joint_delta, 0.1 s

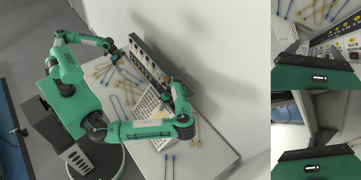R joints 112 43 -126 99 123 -93 143, 498 -284 1038, -52 -8 -85, 85 -16 -50, 3. L joints 76 61 -77 121 94 -55 -14, 534 159 1066, 22 -60 -77, 94 34 0, 110. Torso joints 687. Base. Camera -26 -627 2127, 37 43 -82, 77 -64 0

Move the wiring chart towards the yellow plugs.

R506503502500499489490497 B500500500
